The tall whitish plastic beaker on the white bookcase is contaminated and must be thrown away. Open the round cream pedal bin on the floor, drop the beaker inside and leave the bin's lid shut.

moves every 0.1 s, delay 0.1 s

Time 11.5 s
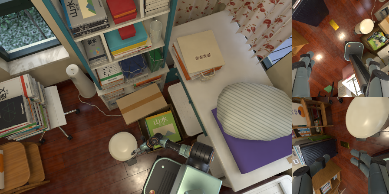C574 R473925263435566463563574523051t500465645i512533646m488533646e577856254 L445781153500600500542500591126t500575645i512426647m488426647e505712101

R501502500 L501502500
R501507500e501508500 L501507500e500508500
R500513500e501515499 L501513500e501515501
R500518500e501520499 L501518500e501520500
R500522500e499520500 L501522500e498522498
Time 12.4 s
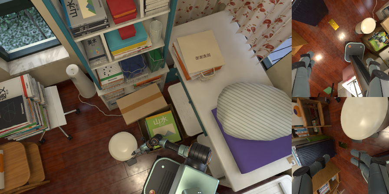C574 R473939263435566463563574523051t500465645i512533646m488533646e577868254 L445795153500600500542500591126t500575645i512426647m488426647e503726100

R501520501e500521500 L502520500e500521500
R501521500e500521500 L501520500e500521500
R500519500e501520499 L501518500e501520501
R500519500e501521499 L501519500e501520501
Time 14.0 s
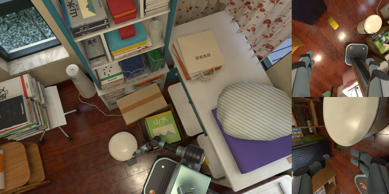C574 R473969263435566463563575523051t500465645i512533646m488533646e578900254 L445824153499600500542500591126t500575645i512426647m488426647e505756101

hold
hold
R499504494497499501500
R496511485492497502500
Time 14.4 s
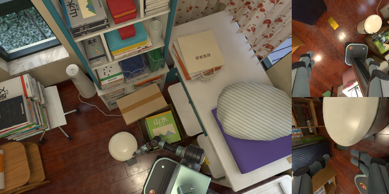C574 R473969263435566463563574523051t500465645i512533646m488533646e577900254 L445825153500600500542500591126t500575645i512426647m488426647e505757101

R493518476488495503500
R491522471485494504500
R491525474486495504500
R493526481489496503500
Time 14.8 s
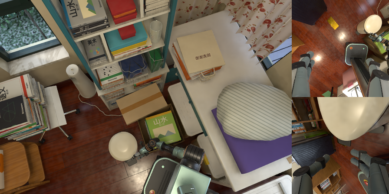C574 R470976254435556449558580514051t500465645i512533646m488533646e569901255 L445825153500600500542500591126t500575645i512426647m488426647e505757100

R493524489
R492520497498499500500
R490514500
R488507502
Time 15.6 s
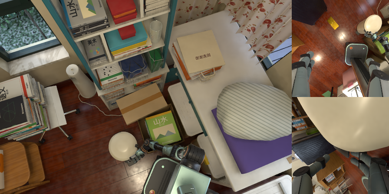C574 R461988249436549441556583508051t500465645i512533646m488533646e547901261 L445825153500600500542500591126t500575645i512426647m488426647e505757100

R497490500500501500500
R500485500500502499500
R501480501499504499500
R500475502498504499500
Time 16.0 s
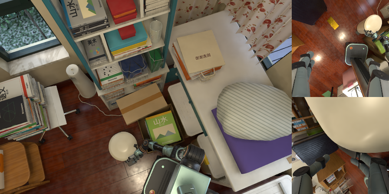C574 R459985249435549442557582507052t500465645i512534647m488533646e550901259 L445825153500600500542500591126t500575645i512426647m488426647e505757100

R498470504498505499500
R497466507498506499500
R495465512498507499500i500498500
R492465518498507499500i500497500
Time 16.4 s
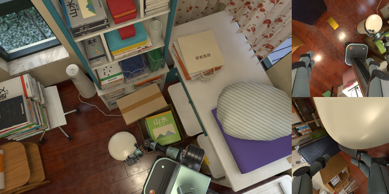C574 R458973251432549446558581500052t500465645i512536647m488533646e560902255 L445825153500600500542500591126t500575645i512426647m488426647e505757100

R490468522497507499500
R489470525497507499500i500496499
R488470527497508499500
R488470526497508499500i500496499
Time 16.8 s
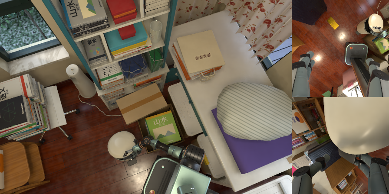C574 R455960258428549451560580492053t500465645i512535647m488534646e564902257 L445825153500600500542500591126t500575645i512426647m488426647e505757101

R488471526497507499500
R488471526498507499500i500497500
R488472527498507498500i500497500
R487472529497508499500
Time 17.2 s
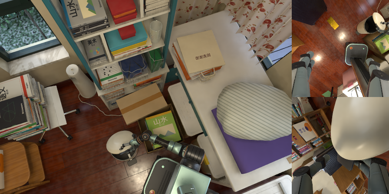C574 R449946271424549458560578481052t500465645i512534646m488534646e564902263 L445825153500600500542500591126t500575645i512426647m488426647e504757101

R487475530497508499500
R487478531497508499500
R486481533497508499500i500498500
R485483534497508499500
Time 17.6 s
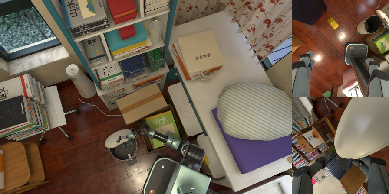C574 R443936284420549465559575470051t500465645i512533646m488534646e561900271 L445825153500600500542500591126t500575645i512426647m488426647e505757100

R486486533497508499500i500499500
R487489531497507499500
R489492527498506499500
R491494522499505500500
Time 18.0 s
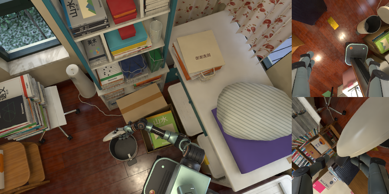C574 R436930298418549471557572460051t500465645i512532647m488534646e556898280 L445825153500600500542500591126t500575645i512426647m488426647e505757100

R495495515499504500500i500500501
R499494507i500501500
R505491496
R509486488500501500500
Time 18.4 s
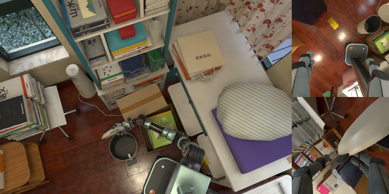C574 R433928305416549475555571456051t500465645i512533647m488534646e553897284 L445825153500600500542500591126t500575645i512426647m488426647e505757100

R510484487
R510485489
R506490493
hold
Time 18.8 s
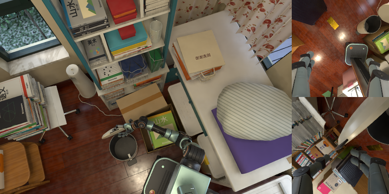C574 R437922301416549476554571455052t500465645i512533647m488534646e559898282 L445825153500600500542500591126t500575645i512426647m488426647e505757100

hold
hold
R501499500
R501496500 L502496500
R501489500e500491501 L501489500e501490501
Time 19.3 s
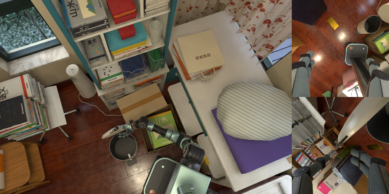C574 R438921300416549476554571455052t500465645i512533647m488534646e559898282 L445825153500600500542500591126t500575645i512426647m488426647e505757100

R501481500e499482500 L501481500e500482500
R501475500e499477501 L501476500e500477501
R501473500e499478501 L501473500e502476503
R500476500e499479501 L501475500e501478502
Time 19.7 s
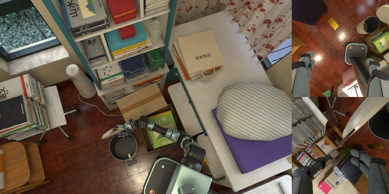C574 R438913300416549476554571455052t500465645i512533647m488534646e559892282 L445816153500600500542500591126t500575645i512426647m488426647e505750101

R500478500e499479500 L501478500e500479500
R501480499e499480500 L501480499e499480500
R501478499e500479500 L501479499e500479500
R501479500e499479500 L501479500e499479500
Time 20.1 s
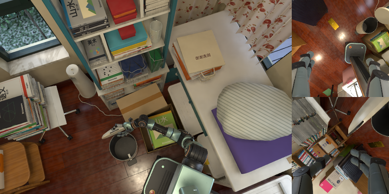C574 R438904300416549476554571455052t500465645i512533647m488534646e559882282 L445808153500600500542500591126t500575645i512426647m488426647e506741102

R501479500e499479500 L501480500e499479500
R501482500e499480499 L501483500e497481498
R500489500e499485498 L501489500e496487497
hold
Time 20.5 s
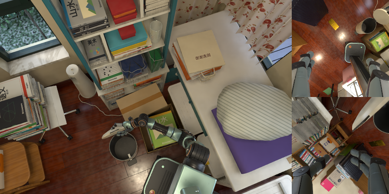C574 R438895300416549476554571455052t500465645i512533647m488534646e559874282 L445799153500600500542500591126t500575645i512426647m488426647e505732101

hold
R501499500
L502499500
hold
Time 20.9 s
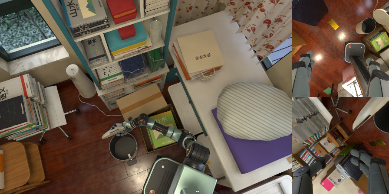C574 R438895300416549476554571455052t500465645i512533647m488534646e559872282 L445799153500600500542500591126t500575645i512426647m488426647e505731101

R505496502502499500500t500508500i500492500m500492500
R511491507506499499500t500512500i500488500m500488500
R519484514510498499500t500512500i500488500m500488500
R525476519514496499500t500504499i500497499m500497499
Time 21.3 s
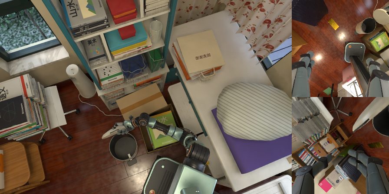C574 R441893302417551478555573460035t500473646i512525647m488526647e561871284 L445799153500600500542500591126t500575645i512426647m488426647e505731101

R529467522517495498500t500512496i500491497m500491497
R530461522518494496500t500503500i500498500m500498500
R528458522519493495500t500509498i500493499m500493499
R526459522518494493500t500497502i500502502m500501502
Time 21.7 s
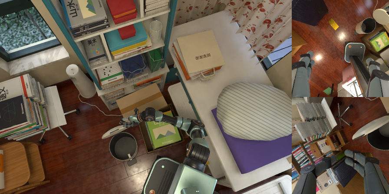C574 R453879312421559485561578484020t500482644i512519646m488519645e573862299 L446799153500600500542500591126t500575645i512426647m488426647e505731101

R525458526517496491500i500502501
R524462529515498489500
R524464534513501489500m500501500
R523468537511504489500
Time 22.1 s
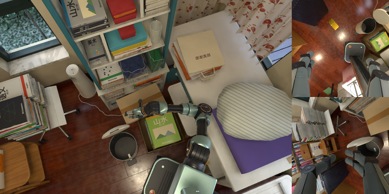C574 R464863324431572497572569506023t500480645i512520647m488519647e581839320 L445799153500600500542500591126t500575645i512426647m488426647e505731101

R522470540510507489500t500499500
R522472541508509489500
R522473541507510490500
R522473542507511491500
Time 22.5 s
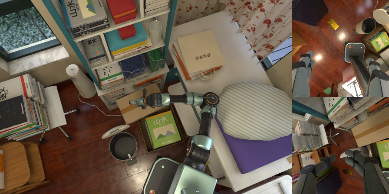C574 R473851341444582514583556505024t500479645i512520647m488520646e585813330 L445799153500600500542500591126t500575645i512426647m488426647e505731101

R521475539506511492500e501473503
R518478533504511494500e502466501 Le500499501
R517480530504510495500e501450498
R518478531504511495500
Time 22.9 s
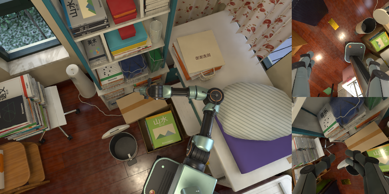C574 R482841358456585529588547495024t500479645i512520647m488520646e586796332 L445799153500600500542500591126t500575645i512426647m488426647e505731101

R521474536505513495500
R523472538505513495500
R524471540505514494500
R524471539506514494500
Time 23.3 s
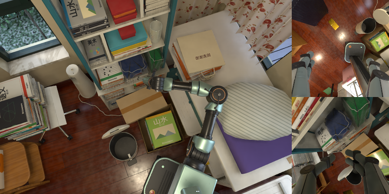C574 R491831374469586541590541482024t500479645i512520647m488520646e586781330 L445799153500600500542500591126t500575645i512426647m488426647e505730101

R523470537506514495500 L500499498
R523469536506515496500
R524468537507515495500
R522469536508514495500
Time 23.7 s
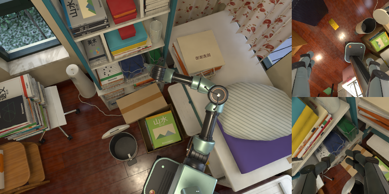C574 R501818391486584553587536466024t500479645i512520647m488520646e582765327 L445799153500600500542500591126t500575645i512426647m488426647e505731100

R521468537508513495500
R519467537509513494500
R517466537510513492500
R512467537512512491500
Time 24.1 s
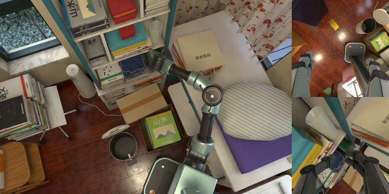C574 R510805408505577564582534453024t500479645i512520647m488520646e573754324 L445799153499600500542500591126t500575645i512426647m488426647e505731100

R506469537513510490500
R499476533512507489500
R494482528511505488500
R493490520509503490500
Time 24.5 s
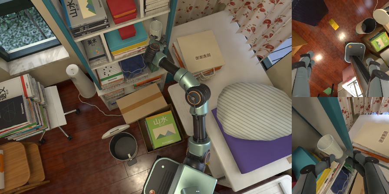C574 R512793424525563574580530448024t500479645i512520647m488520646e554750322 L445799153499600500542500591126t500575645i512426647m488426647e505731100

R494495513507501492500
R497497507504500495500
R499498502
hold
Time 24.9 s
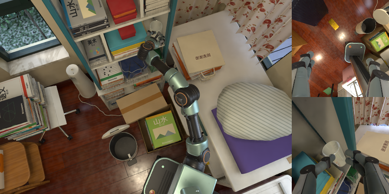C574 R509791429532554578582526448024t500479645i512520647m488520646e541753322 L445799153500600500542500591126t500575645i512426647m488426647e505731100

hold
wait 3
R501499498
hold
hold
